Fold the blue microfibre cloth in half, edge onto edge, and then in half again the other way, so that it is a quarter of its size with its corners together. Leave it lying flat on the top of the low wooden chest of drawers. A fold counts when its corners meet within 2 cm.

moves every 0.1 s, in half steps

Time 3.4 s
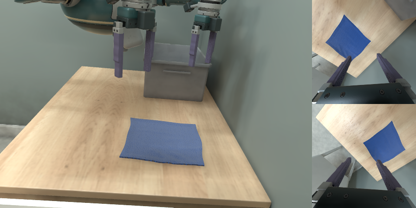C525 R491551394500600500569500573080e438505384 L540555444500600500569500572080e551507497

hold
R500494500 L500494500
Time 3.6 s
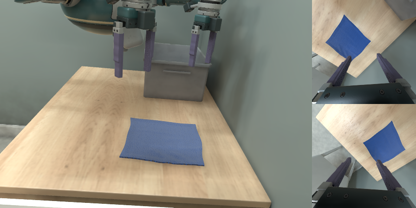C525 R491551394500600500569500573080e438505384 L540555444500600500569500572080e551507497

R500482500e500482500 L500482500e500482500
R500464500e500466500 L500464500e500464500
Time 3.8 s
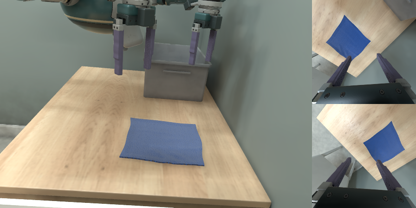C525 R491549394500600500569500573080e438504384 L539552444500600500569500572080e551505497

R500450500e500452500 L500450498e500452500
R500446500e502450500 L500446500e500450498
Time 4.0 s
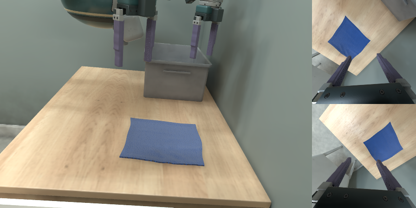C525 R491543394500600500569500573080e438499384 L540547444500600500569500572080e551501497

R500446500e502448500 L500446500e500450500
R500452500e500452500 L500452500e500452500
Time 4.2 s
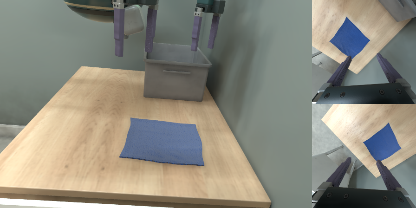C525 R491538394500600500569500573080e438494384 L540541444500600500569500572080e551495497

R500456500e500452500 L500456500e500454500
R500466500e498458500 L500466500e502460500
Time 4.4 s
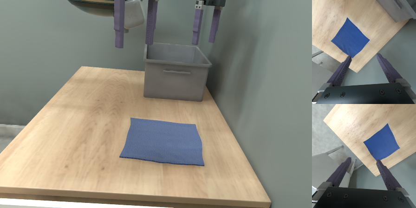C525 R491534394500600500569500573080e438489384 L540537444500600500569500572080e551491497

R500482500 L500482500e500474500
R500496500
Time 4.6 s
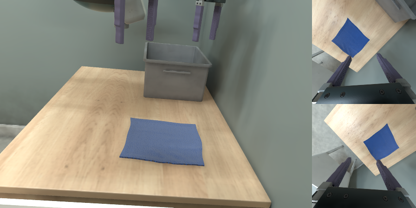C525 R491532394500600500569500573080e438486384 L540536444500600500569500572080e551487497

hold
hold
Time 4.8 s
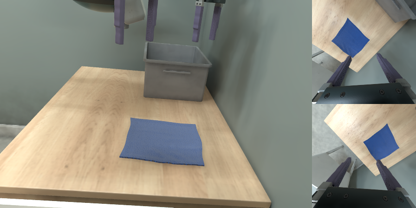C525 R491532394500600500569500573080e438486384 L540536444500600500569500572080e551488497

hold
hold
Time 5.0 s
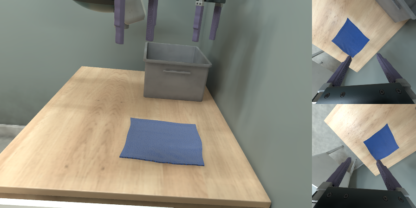C525 R491532394500600500569500573080e438486384 L540536444500600500569500572080e551487497

R498532504500512500493 L484532496498512500493
R496566506500524500482 L468566494496524498482
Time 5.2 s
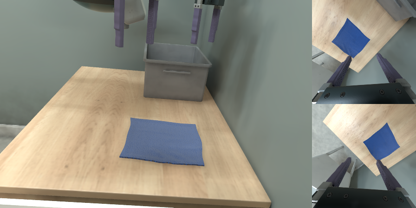C525 R491536394500600500572500569080e438487384 L538540443500600499573500569080e551488497

R492594510500534500500 L450596493496534498500
R490600510500538500473 L442604495494538498473
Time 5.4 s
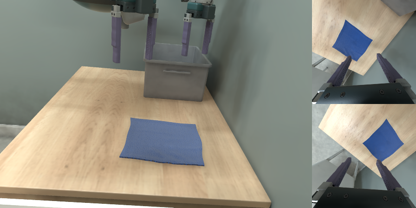C525 R490546395500600500580500560075e436491384 L533550443501600498581500559076e551493497

R490602512500540500500 L436608499492540498500
R490604512500540500473 L432608505492540498472
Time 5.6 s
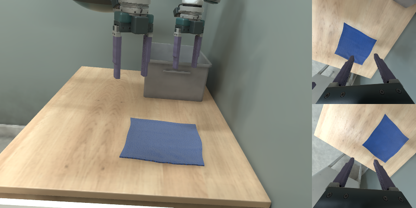C525 R489557396500600500588500548057e435496384 L526561443502600495588501547058e550500496

R492600512500538500500 L428604509494538498500
R492600510500538500482 L424604513494538498481
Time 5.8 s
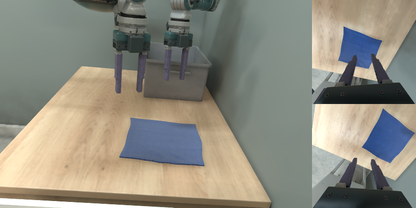C525 R488567398499600500594501535039e434501385 L519572444502600493594501535040e548506495

R494598510500538498500 L422598519494536498500
R494600510500536498495 L420596523494534498495e472554492
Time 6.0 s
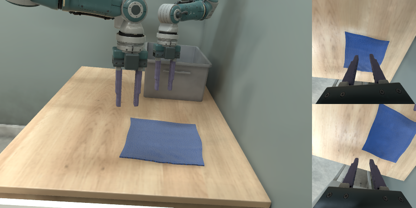C525 R487577399500600500597500523030e434506386 L511582446502600491597501523030e545512494

R494602508498534498500 L418592525494534500500e466552489
R494602506498534500500 L416592527494534500500e460556491
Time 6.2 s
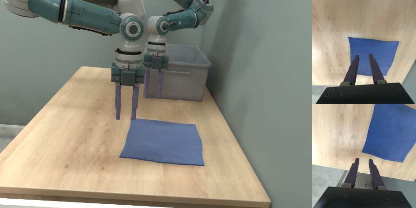C525 R487588399500600500599500511030e434511388 L502591448501599489599501511030e542517493

R496596504500530500500 L422582527494530500500e458554493
R498584502500524498500 L432568525494524498500e460546495
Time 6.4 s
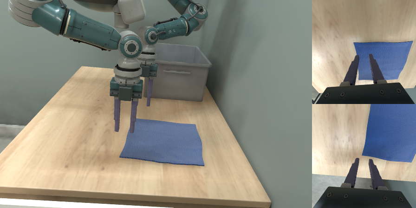C525 R486597400499600500600501501030e436516390 L494600451500599487600500501030e537523492

R500566500 L448550521e466536497
R500548500 L462534515
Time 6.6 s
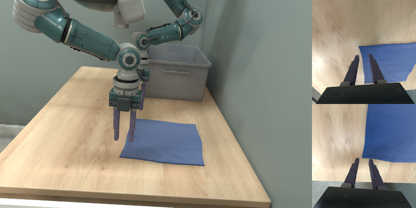C525 R486604400500600500600500497030e436519393 L489604453500599486600500497030e533527492

R502526500 L482518508
hold
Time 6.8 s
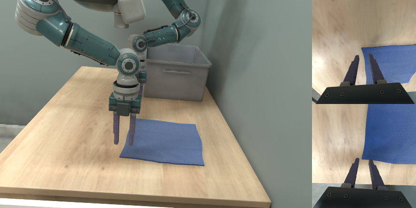C525 R486606400500600500600500497030e437521394 L487606454500599486600500497030e531529492

hold
hold
